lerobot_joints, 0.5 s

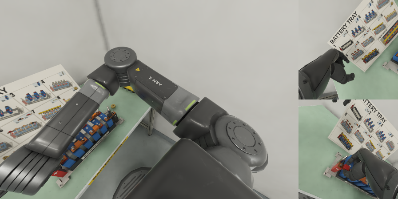R joints 101 -1 -100 114 54 -84 105, 348 137 101, 1 4 -100, 96 29 2, 8, tips 16 29 124, 16 61 126, 7 45 62, -10 43 56, -22 42 51. L joints 118 78 -98 123 77 -73 45, 436 321 213, -1 0 -100, -100 4 1, 24, tips 15 -19 124, 15 -74 125, 6 -43 74, -10 -40 66, -21 -39 59. Torso joints 262. Base. Head -42 45. Camera 85 -51 530, 48 -47 -74, -67 -74 5
{"right_j1.pos": 100.6, "right_j2.pos": -1.5, "right_j3.pos": -99.7, "right_j4.pos": 114.0, "right_j5.pos": 53.8, "right_j6.pos": -84.2, "right_j7.pos": 104.8, "right_grip.pos": 9, "right_thumb_x.pos": 15.5, "right_thumb_y.pos": 29.4, "right_thumb_z.pos": 124.3, "right_index_x.pos": 15.7, "right_index_y.pos": 60.5, "right_index_z.pos": 125.9, "right_middle_x.pos": 6.7, "right_middle_y.pos": 44.8, "right_middle_z.pos": 62.4, "right_ring_x.pos": -10.0, "right_ring_y.pos": 43.4, "right_ring_z.pos": 55.7, "right_little_x.pos": -22.0, "right_little_y.pos": 42.0, "right_little_z.pos": 51.0, "left_j1.pos": 117.7, "left_j2.pos": 77.5, "left_j3.pos": -98.3, "left_j4.pos": 123.0, "left_j5.pos": 77.0, "left_j6.pos": -73.2, "left_j7.pos": 45.5, "left_grip.pos": 26, "left_thumb_x.pos": 15.3, "left_thumb_y.pos": -19.3, "left_thumb_z.pos": 123.9, "left_index_x.pos": 15.4, "left_index_y.pos": -74.2, "left_index_z.pos": 125.1, "left_middle_x.pos": 6.3, "left_middle_y.pos": -43.4, "left_middle_z.pos": 73.8, "left_ring_x.pos": -9.6, "left_ring_y.pos": -40.3, "left_ring_z.pos": 65.6, "left_little_x.pos": -21.0, "left_little_y.pos": -39.0, "left_little_z.pos": 59.3, "t1.pos": 261.9, "forward.pos": 0.0, "left.pos": 0.0, "turn_left.pos": 0.0, "pan.pos": -41.9, "tilt.pos": 45.1}

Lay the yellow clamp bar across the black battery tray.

{"right_j1.pos": 102.6, "right_j2.pos": 0.8, "right_j3.pos": -96.8, "right_j4.pos": 115.0, "right_j5.pos": 57.1, "right_j6.pos": -86.1, "right_j7.pos": 104.0, "right_grip.pos": 13, "right_thumb_x.pos": 15.5, "right_thumb_y.pos": 26.3, "right_thumb_z.pos": 124.3, "right_index_x.pos": 14.7, "right_index_y.pos": 65.8, "right_index_z.pos": 125.6, "right_middle_x.pos": 6.7, "right_middle_y.pos": 43.8, "right_middle_z.pos": 67.3, "right_ring_x.pos": -10.0, "right_ring_y.pos": 41.4, "right_ring_z.pos": 59.7, "right_little_x.pos": -21.0, "right_little_y.pos": 40.0, "right_little_z.pos": 54.0, "left_j1.pos": 117.7, "left_j2.pos": 77.5, "left_j3.pos": -98.3, "left_j4.pos": 123.0, "left_j5.pos": 77.0, "left_j6.pos": -73.2, "left_j7.pos": 45.5, "left_grip.pos": 25, "left_thumb_x.pos": 15.4, "left_thumb_y.pos": -20.1, "left_thumb_z.pos": 123.9, "left_index_x.pos": 15.3, "left_index_y.pos": -73.9, "left_index_z.pos": 125.0, "left_middle_x.pos": 6.2, "left_middle_y.pos": -43.5, "left_middle_z.pos": 73.8, "left_ring_x.pos": -9.7, "left_ring_y.pos": -40.6, "left_ring_z.pos": 64.7, "left_little_x.pos": -20.7, "left_little_y.pos": -39.3, "left_little_z.pos": 59.4, "t1.pos": 261.9, "forward.pos": 0.2, "left.pos": 0.0, "turn_left.pos": 0.0, "pan.pos": -41.8, "tilt.pos": 45.1}
